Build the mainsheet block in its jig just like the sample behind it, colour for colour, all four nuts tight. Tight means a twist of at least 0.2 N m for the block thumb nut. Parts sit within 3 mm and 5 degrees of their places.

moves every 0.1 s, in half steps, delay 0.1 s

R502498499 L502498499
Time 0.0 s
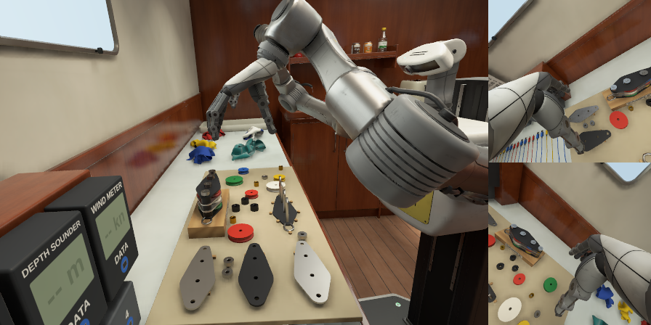C518 R504529501500600500401500487104t509490633i525612635m507613635r489613631e554533566 L498532397500600500599500513104t509510633i525388635m507387635r489387631e546525327

B497496495
B488486482
B478474467
B472468459
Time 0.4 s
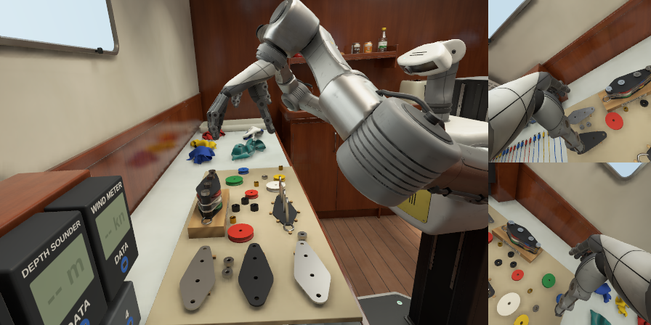C518 R508529508501600501400501491104t509490633i525612635m507613635r489613631e559533570 L498533405501600501600499510104t509510633i525388635m507387635r489387631e546525332

B473468459
B479475468
B490488484
hold
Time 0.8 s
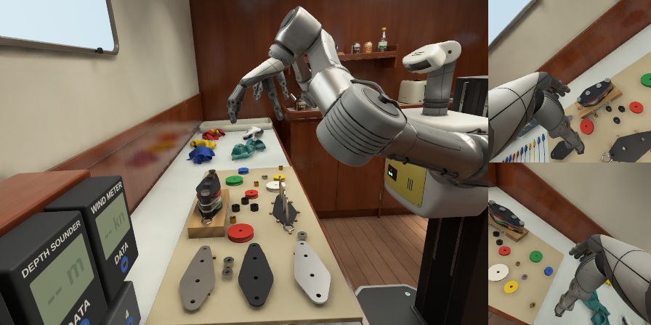C518 R528529538500600499400500501104t509490633i525612635m506613635r489613631e584533592 L507531437500600499600500499104t509510633i525388635m507387635r489387631e544525357

hold
hold
hold
hold
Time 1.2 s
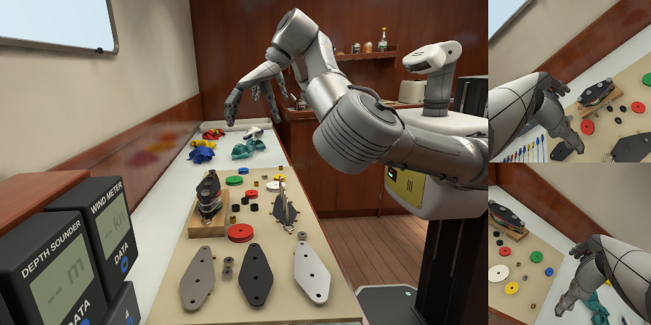C518 R526529535500600500400500501104t509490633i525612635m507613635r489613631e585533593 L505532434500600500600500499104t509510633i525388635m507387635r489387631e544526357

hold
hold
hold
hold
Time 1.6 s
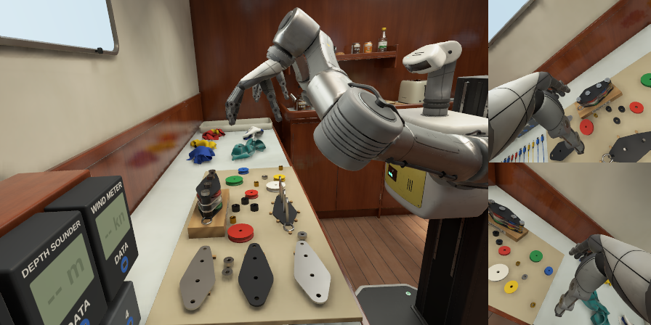C518 R526529536500600500400500501104t509490633i525612635m507613635r489613631e585533593 L506532434500600500600500499104t509510633i525388635m507387635r489387631e544525358

hold
Lr500501500
Lr499519501
Lr499551488
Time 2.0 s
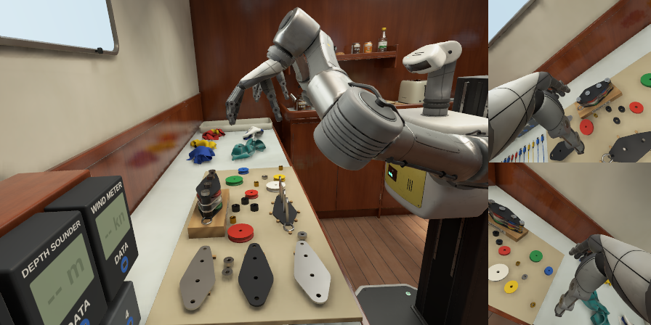C518 R527529536500600500400500501104t509490633i525612635m507613635r489613631e585533593 L506532435500600500600500499104t509510633i525388635m507387635r489388631e544525358

Li501500500r500566456
Lr501548446
Lr502519458
hold
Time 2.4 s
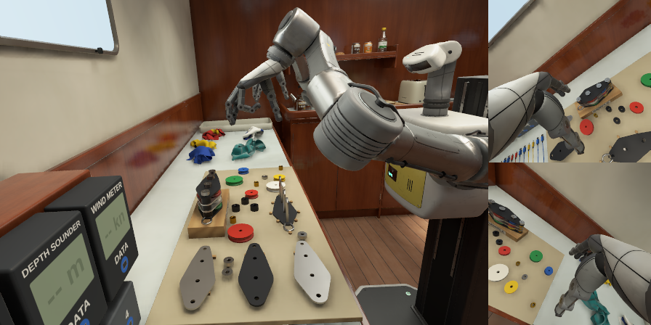C518 R527529536500600500400500501104t509490633i525612635m507613635r489613631e585533593 L506532435500600500600500499104t509510633i526388635m507387635r488457585e544525358

Lr501501493
Lr500499495
Rr500499500
Rr499481501
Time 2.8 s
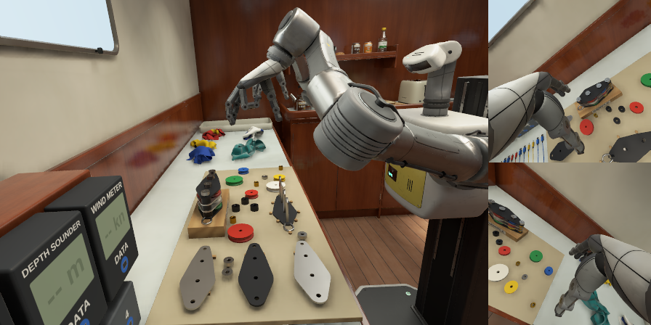C518 R527529536500600500400500501104t509490633i525612635m507613635r489613631e585533593 L506532435500600500600500499104t509510633i526388635m507387635r490457572e544525358

Ri501500500r499449488
Rr500434456
Rr501453446
Rr502481458
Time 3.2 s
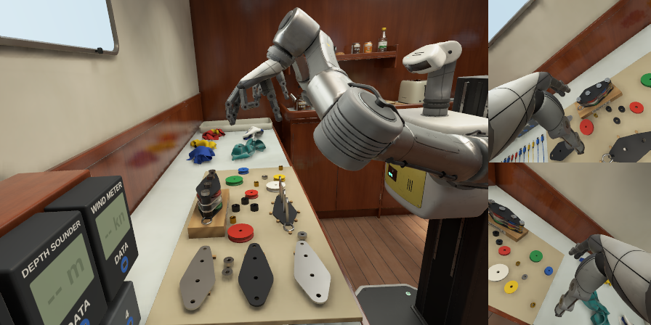C518 R527529536500600500400500501104t509490633i526612635m507613635r488550604e585533593 L506532435500600500600500499104t509510633i526388635m507387635r489457572e544525358

hold
Rr501499493
Rr500501495
L501498498499502502500
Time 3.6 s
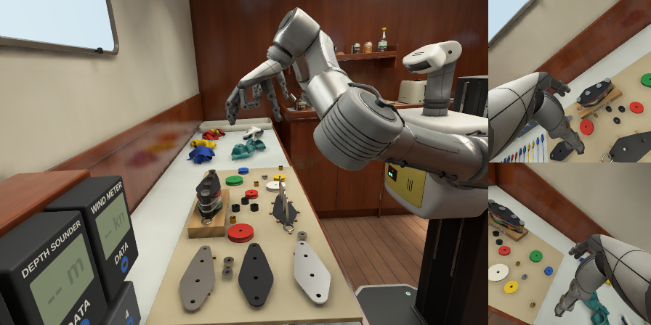C518 R527529536500600500400500501104t509490633i526612635m507613635r490542574e585533593 L506532435500600500600500499104t509510633i526388635m507387635r489457572e544525358

L500496500499506504500
L499492504496510507500
L495488509495516511500
L492482512491524516500
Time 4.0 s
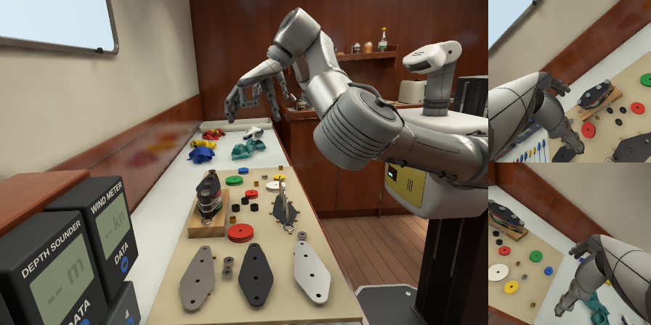C518 R527529536500600500400500501104t509490633i526612635m507613635r489543572e585533593 L505531435496600498600503493104t509510633i526388635m507387635r489457572e544525358

L489478516487530521500e502494499
L489474517484534526500e504490499
L485468521480538532500e502494499
L482460524476544539500e502494499
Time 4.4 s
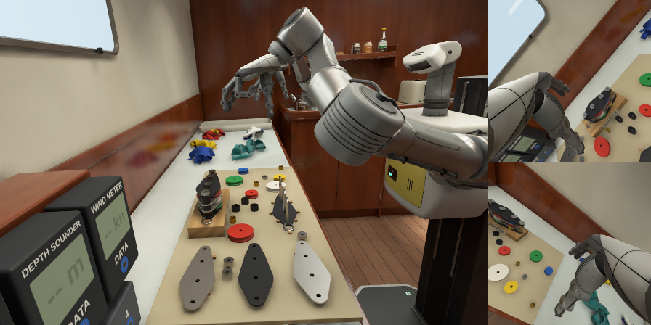C518 R527529536500600500400500501104t509490633i526612635m507613635r489543572e585533593 L501526439478597489594517469104t509510633i526388635m507387635r489457572e544524358

L479454527470548545500e503494497
L475448528463548554500e506494495
L472440529456550564500e507494492
L470432531446550576500e508494486
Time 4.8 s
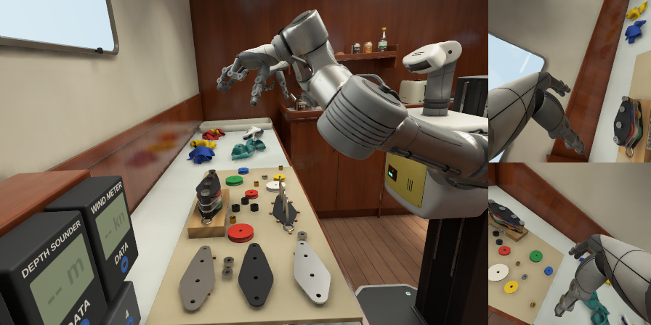C518 R527529536500600500400500501104t509490633i526612635m507613635r489543572e585533593 L494515445441579480567533433104t509510633i526388635m507387635r489457572e545521358

L469430533437550586500e513494479
L475438534430548594500e515500471
L486452533423544598500e519500464
L501474532417542598500e523500459
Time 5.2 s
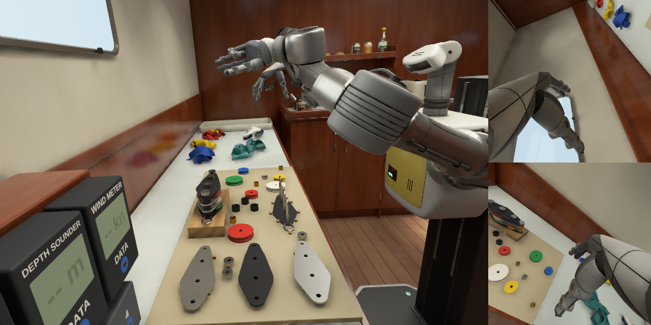C518 R527529536500600500400500501104t509490633i526612635m507613635r489543572e585534593 L486498454403517485518518403104t509510633i526388635m506387635r489457572e548519355

L518496532411540597500e526500455
L537518530404540599500e531498453
L557536525399540601500e536496450
L575550516394540604500
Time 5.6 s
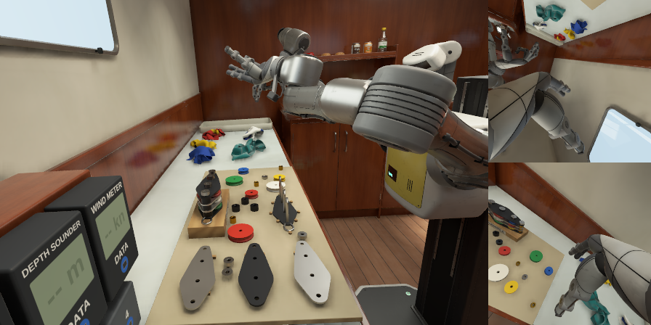C518 R527529536500600500400500501104t509490633i526612635m507613635r489543572e585534593 L492496463418450526499455411104t509510633i526388635m506387635r489457572e554517346

L585562500391538607500
L587572482392540612500
L580584463392540612500
L568594441391540605500
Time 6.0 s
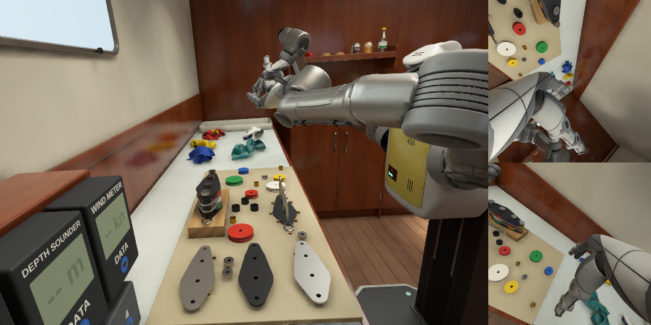C518 R527529536500600500400500501104t509490633i526612635m507613635r489543572e585534593 L512511465480453586539416464104t509510633i526388635m506387635r489457572e565514335

L551598419394538598500e561488456
L532598399397538588500e560490459
L514594381398536576500
L500588366402530565500
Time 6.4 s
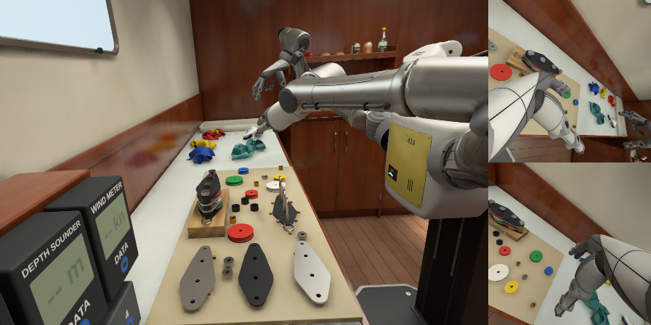C518 R527529536500600500400500501104t509490633i526612635m507613635r489543572e585533593 L523535447515528595586449501104t509510633i526388635m506387635r489457572e579511325

L492574358407526554500
L488562352412522543500
L487546354418518532500e543498481
L490534364427514522500
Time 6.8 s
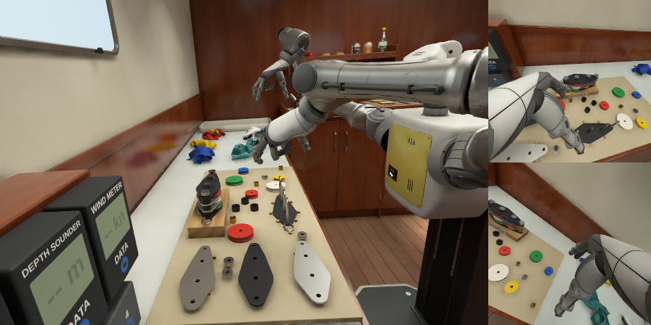C518 R527529536500600500400500501104t509490633i526612635m507613635r489543572e585533593 L521553415508583555599487505104t509510633i526388635m506387635r489457572e590513317

L495522377435510514500
L496514393445506511500
L499506412456504508500
L503502434468504503500
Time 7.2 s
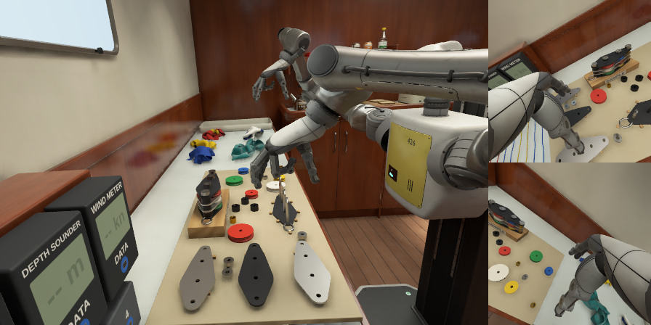C518 R527529536500600500400500501104t509490633i526612635m507613635r489543572e585534593 L519559388501599514600499500104t509510633i526388635m506387635r489457572e598514313

L503500455477502501500
L502498478487500500500
hold
hold
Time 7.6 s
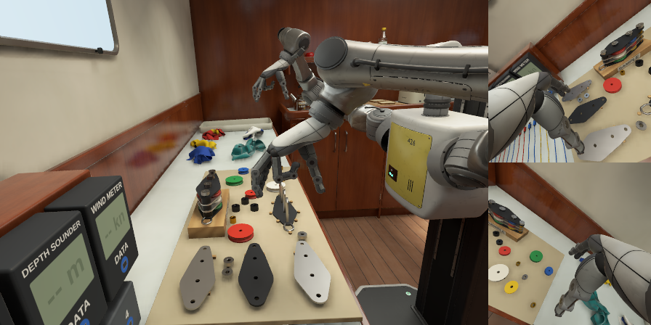C518 R527529536500600500400500501104t509490633i526612635m507613635r489543572e585534593 L519559380500600500600500499104t509510633i526388635m506387635r489457572e601514312

hold
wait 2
L504498499
hold
hold
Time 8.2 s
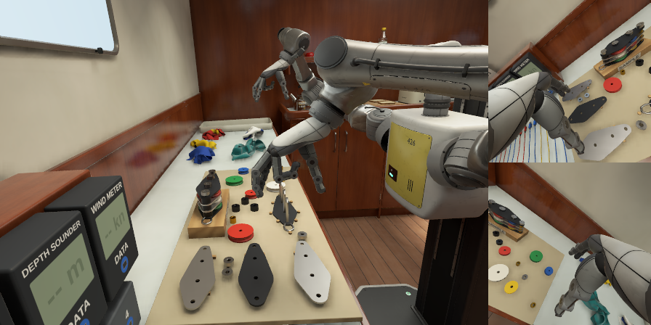C518 R527529536500600500400500501104t509490633i526612635m507613635r489543572e585534593 L520559380500600500600500499104t509510633i526388635m506387635r489457572e601514312

hold
R488520492t501505501i500497501m500497500e506496502 L489516509t501495501i500503501m500503500
R472542483t501507501i500493501m500494500e512492503 L473538519t501492501i500507501m500506500
R457564477i500490500m500491500e500502500 L456558529t502490500i500510500m500509500
R448578472t501504500i500495500m500495500e480520496 L448570535t502490500i500510500m500510500e436494531
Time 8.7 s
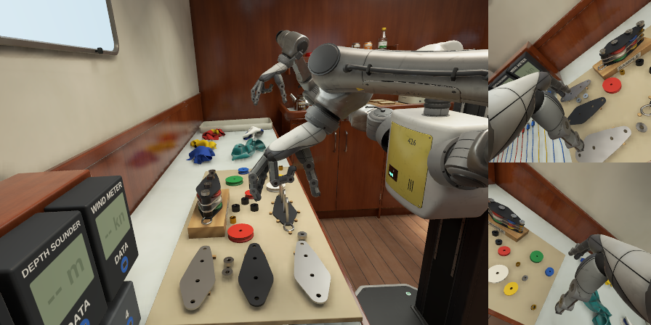C518 R524534534500600500400500501099t509494634i526609636m506610635r489543572e586533593 L517563382500600500600500499099t509506634i526391636m506390635r489457572e597514314

R443584468t501503500i500498499m500495500 L445574538t502490500i500509499m500511500
R443584466t501503500i500499500m500497500 L447570537t502490500i500509500m500511500
R445582467t500503500 L459556527t502489500i500510500m500511500
R445582467t500512501i500493501m500493500r500500497 L473540519t502489500i500511500m500511500
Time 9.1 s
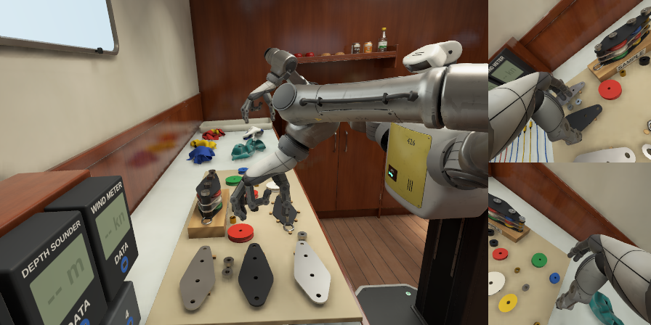C518 R512551528501600500400501501087t510499634i526602635m506603635r489543572e580538592 L505578389501600500600499499073t511493634i526404635m506404635r489457572e583514320

R446582465t500501500i500499500m500499500r500500499 L488520511t502490500i500511500m500511500
R445584467t500506500i500497500m500497500 Lt500501500i499500500m501500500
R445584467t499495499i500503499m500503500r500500502 Lt500492499i499504499m500504499r500500498
R443584466r500500501 Lt500501500i500502500m500502500r500499500
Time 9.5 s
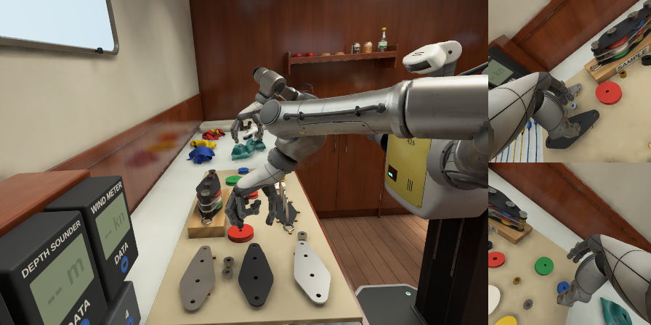C518 R499569521501600500400501501078t511505635i526599636m506599635r489543570e572547588 L501584392500600500600500499051t513482634i526416636m507415635r489457572e578515323

R443584466 Lt500497500i501505500m500505500r500500501
R446580470 Lt500499500i501504500m500504500r500500501
R457564475 Lt501487498i500505499m500505499r500500499
R472544483 Lt500500501i500501500m500501500r500500499
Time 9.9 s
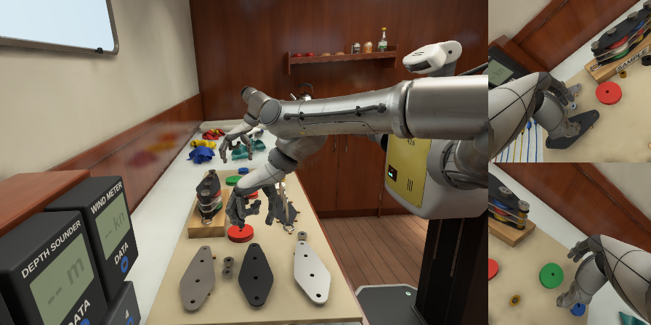C518 R487587514501600500400501501083t511501634i526601635m506601635r489543571e563556582 L501584392500600500600500499046t514480634i526419635m507418635r489457572e578515323

R486524492 Lt500500501i500501500m500501500
Lt499505501i500499501m500499501r500500501
Lt500501500
hold
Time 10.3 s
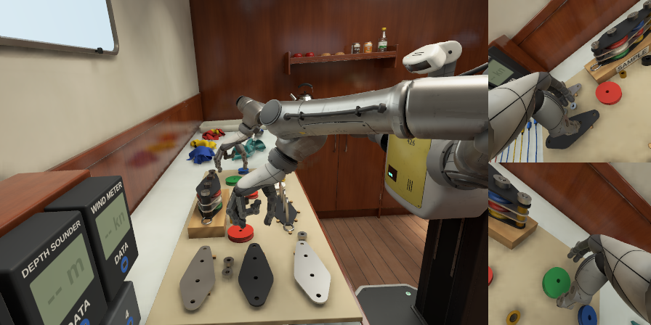C518 R483593511501600500400501501083t511501634i526601635m506601635r489543571e561559579 L501584392500600500600500499041t514478634i526421635m507420635r489456571e578515323

hold
R502498499
hold
R504496499
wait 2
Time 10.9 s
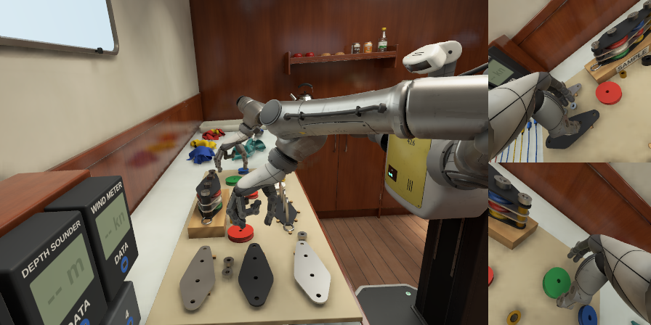C518 R483593511500600500400500501083t511501634i526601635m506601635r489543571e561559579 L501584392500600500600500499042t514478634i526420636m507420635r489456572e578515323

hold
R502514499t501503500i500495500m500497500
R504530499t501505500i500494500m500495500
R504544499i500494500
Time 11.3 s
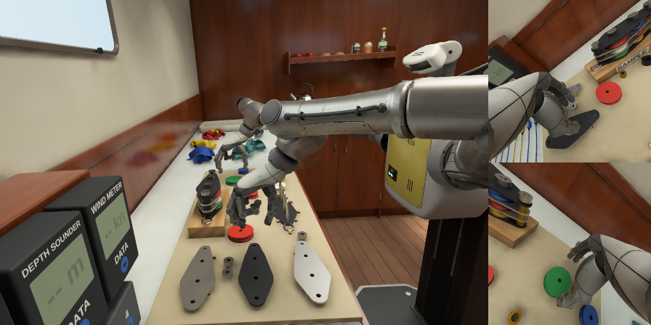C518 R483595511500600500400500501080t511503634i526598635m506600635r489543571e561560579 L501584392500600500600500499042t514478634i526420636m507420635r489456572e578515323

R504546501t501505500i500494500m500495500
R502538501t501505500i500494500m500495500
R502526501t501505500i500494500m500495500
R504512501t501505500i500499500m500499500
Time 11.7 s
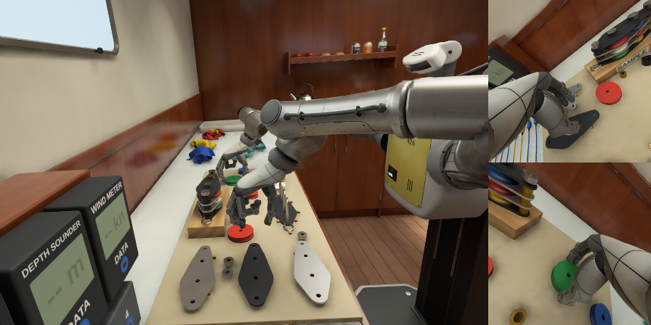C518 R483604511500600500400500501067t512509634i526591635m506594635r489543571e562564580 L501584392500600500600500499042t514478634i526420636m507420636r489456572e578515323

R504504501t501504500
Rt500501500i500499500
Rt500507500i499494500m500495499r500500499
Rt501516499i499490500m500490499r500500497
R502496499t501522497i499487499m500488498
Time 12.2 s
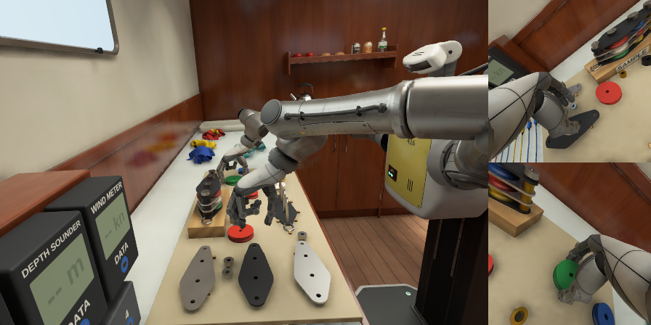C518 R484605511500600500400500501064t512512634i526590635m506594635r489543571e562565580 L501584392500600500600500499042t514478634i526420636m507420635r489456572e578515323

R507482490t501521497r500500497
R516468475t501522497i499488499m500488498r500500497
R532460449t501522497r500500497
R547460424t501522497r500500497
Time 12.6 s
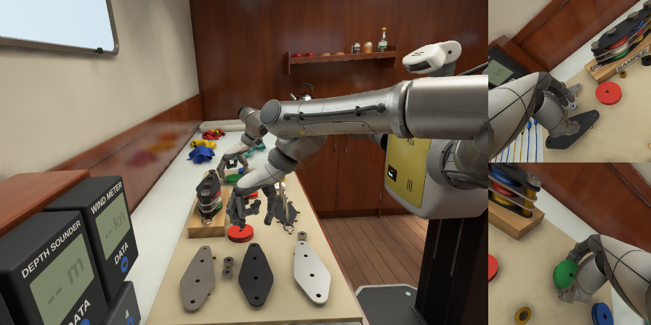C518 R485602509500600500400500501061t512513634i526588635m506592635r489543567e561563579 L501584392500600500600500499042t514478634i526420636m507420636r489456572e578515323

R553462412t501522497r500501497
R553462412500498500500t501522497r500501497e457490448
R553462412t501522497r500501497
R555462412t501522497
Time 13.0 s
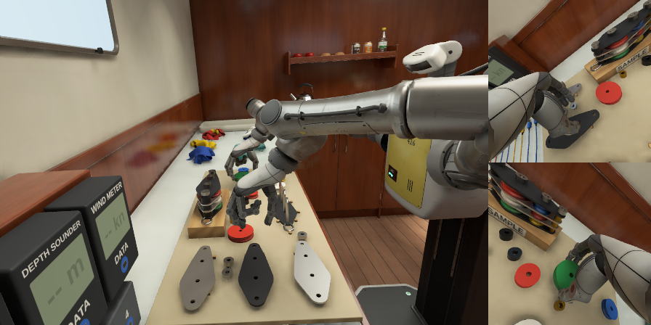C518 R495594492500600500400500501061t512513634i526588635m506592635r489544563e554560572 L501584392500600500600500499042t514478634i526420636m507420636r489456572e578515323

R555462412t501522497r500501498
R556462410t501522497
R553462412t501522497r500502499e461446422
R553462412t501522497e470418424 L502498501
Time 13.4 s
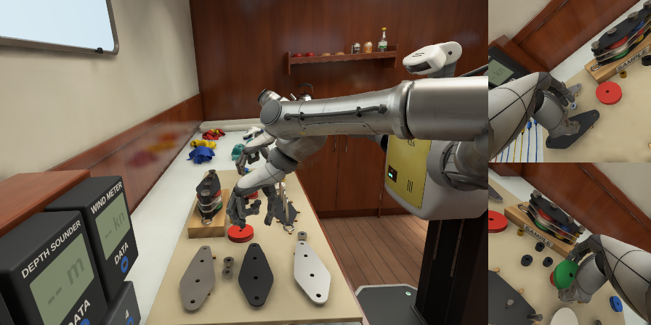C518 R507586473499600500400499501061t512513634i526588635m506592635r489545561e544555557 L501584392500600500600500499042t514478634i526420636m507420635r489456572e578515323

R555462414t501522497e479412425
R554464416t501522497e487410419
R552476417t501522497e490426416
R548492422t501522497e487462417
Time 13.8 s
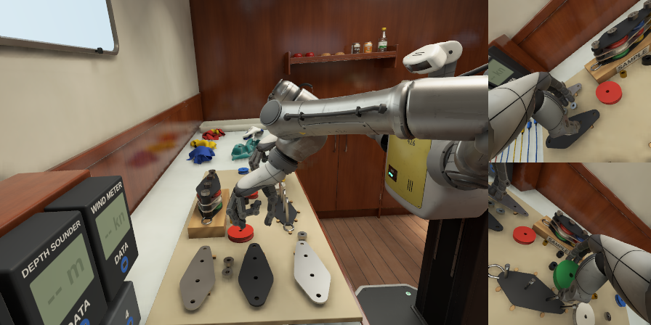C518 R518579454499600500400499501061t512513634i526588635m506592635r489547560e539536540 L501584392500600500600500499042t514478634i526420636m507420636r489456572e578515323

R534516450t501522497e487498444
R516532480t501522497
R504526499t500522497
Rt500522497
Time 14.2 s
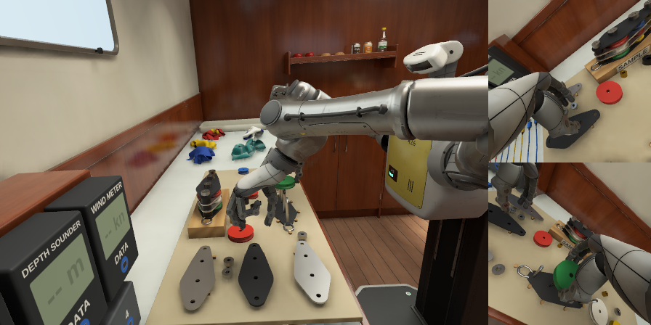C518 R525582442500600500400500501061t512513634i526588635m506592635r489547560e537532528 L501584392500600500600500499042t514478634i526420636m507420636r489456572e578515323

Rt500522497
Rt500522497
Rt500522497
Rt500522497
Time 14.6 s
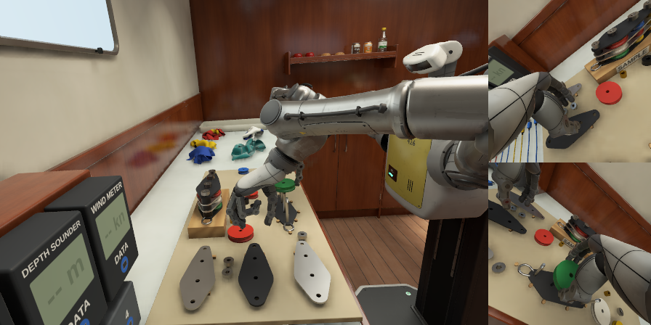C518 R525583442500600500400500500061t512513634i526588635m506592635r489547560e537533528 L501584392500600500600500499042t514478634i526420636m507420635r489456572e578515323

R501498504t500522497
R503498505t500522497
Rt500522497
R501498502t500522497
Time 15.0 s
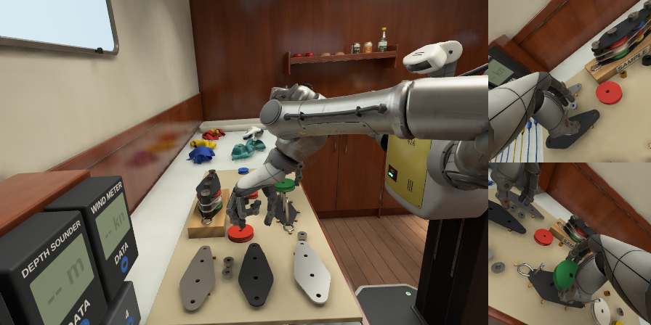C518 R525583443500600500400500500061t512513634i526588635m506592635r489547560e537533528 L501584392500600500600500499042t514478634i526420636m507420636r489456572e578515323

Rt500522497m501488499
Rt500522497
R502498499t500522497
R504500495t500522497m500488498
R504502493t500522497
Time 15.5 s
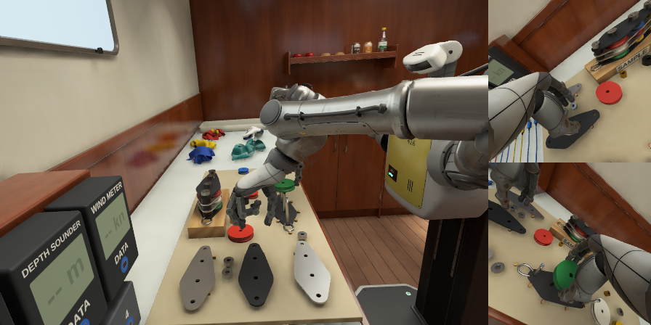C518 R525583442500600500400500500061t512513634i526588635m507592636r489547560e537533528 L501584392500600500600500499042t514478634i526420636m507420636r489456572e578515323

R504504495t500522497
R502506499t500522497
R502508501t500522497
R503510503t500522497
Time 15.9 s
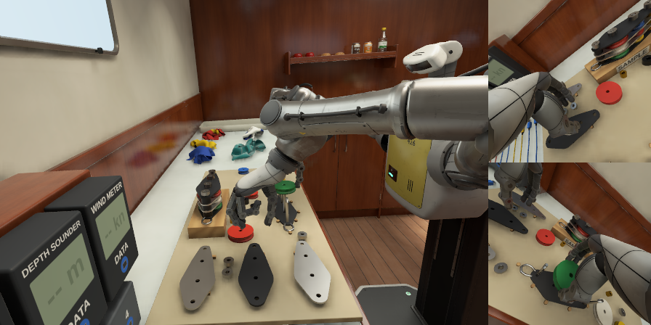C518 R525584441500600500400500500061t512513634i526588635m507592635r489547560e536533527 L501584392500600500600500499042t514478634i526420636m507420636r489456572e578515323

R501508502t500523497
R501504502t500522497
Rt500523497
Rt501523497
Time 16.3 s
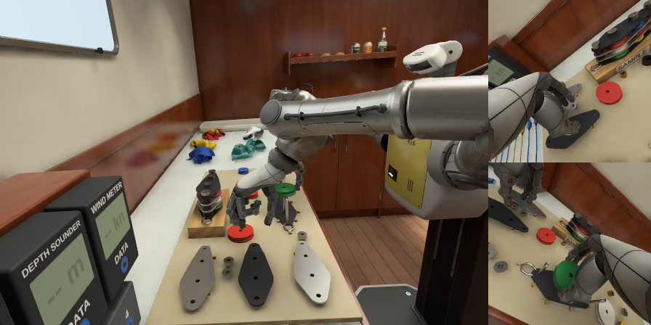C518 R525586441500600500400500500061t512513634i526587635m507592635r489547560e536535527 L501584392500600500600500499042t514478634i526420636m507420636r489456572e578515323

Rt501523497
R502506501t501523497
R502526501t501523497
R501548502t501522497
R501562502t501523497
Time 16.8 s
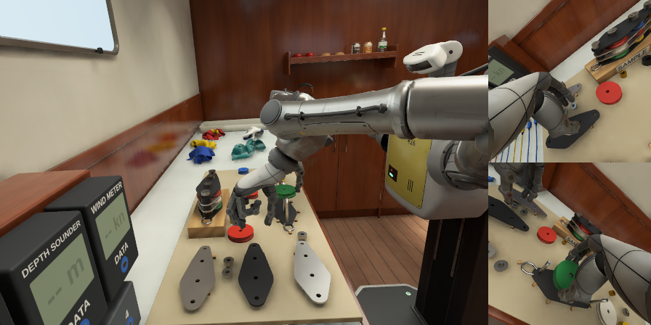C518 R525589441500600500400500500061t512513634i526587635m507592635r489547560e536536526 L501584392500600500600500499042t514478634i526420636m507420636r489456572e578515323

R501562502t501523497
R501550502t501523497
R501530502t501523497
R502512501t501523497
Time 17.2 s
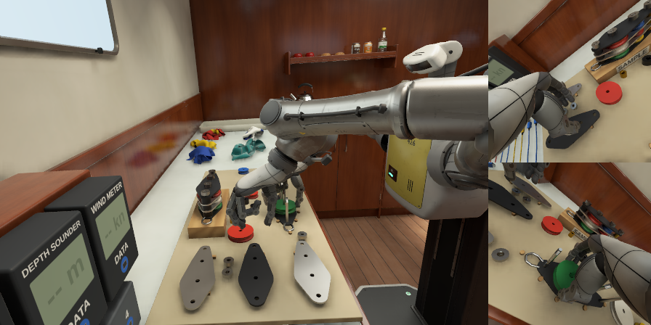C518 R525602441500600500400500500061t512512634i526587635m507592635r489547560e534543526 L501584392500600500600500499042t514478634i526420636m507420636r489456572e578515323

Rt501523497
Rt501523497
R501498502t501523497
Rt500513499i499494499m500494499
Rt500501500i500499500m500499500
R501490502t500499500i500501500m500501500
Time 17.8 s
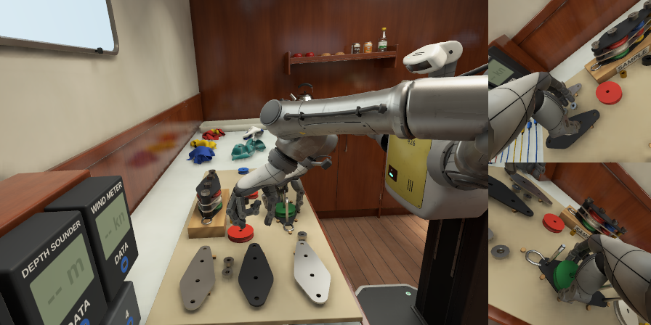C518 R525604441500600500400500500061t512512634i526587635m507592635r489547560e534544526 L501584392500600500600500499042t514478634i526420636m507420636r489456572e578515323

R503480503
R503464511t500501500i500501500m500501500
R502446530t500499500i500501500m500501500
R502442555t499496500i500506500m500505500r500499503 L502500515
